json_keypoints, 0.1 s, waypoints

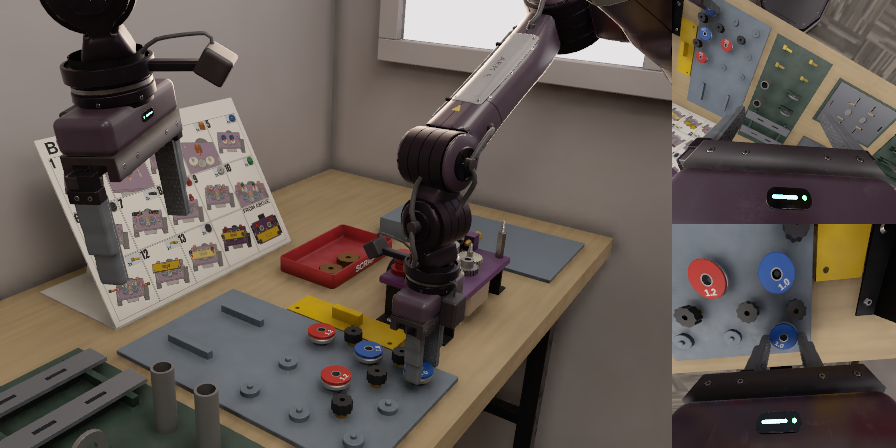R 416 -64 27, 0 0 -100, -1 -100 0, 40. L 523 287 304, -4 -14 -99, -36 92 -12, 110. Base. Camera 85 652 541, 51 -77 -38, -82 -57 3
{"right": {"points": [415.9, -63.1, 146.7, 415.9, -33.8, 26.6, 415.5, -93.3, 26.8]}, "left": {"points": [528.2, 303.6, 422.4, 499.9, 347.1, 296.2, 547.0, 226.8, 311.2]}, "base": [0.0, 0.0, 0.000]}

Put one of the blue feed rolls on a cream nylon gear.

{"right": {"points": [415.0, -63.9, 161.8, 415.9, -35.7, 41.7, 414.9, -92.3, 41.8]}, "left": {"points": [528.1, 303.9, 422.3, 499.8, 347.5, 296.2, 546.9, 227.2, 311.0]}, "base": [0.1, 0.1, 0.000]}
